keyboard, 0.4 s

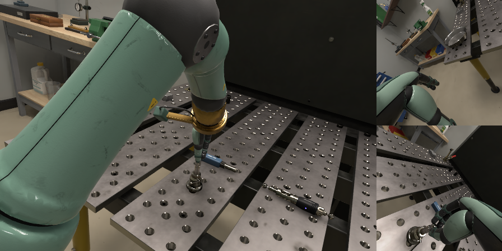R 64 305 479, 0 100 0, 27 0 96, 6, tips 13 31 104, 20 50 105, 5 48 105. L -424 271 319, 0 100 0, 20 0 -98, 81, tips 13 10 103, 18 -89 104, 3 -89 105. Camera 395, 6 44 90, 99 -13 0

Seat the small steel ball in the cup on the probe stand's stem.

R> a1 f8 s1 x6
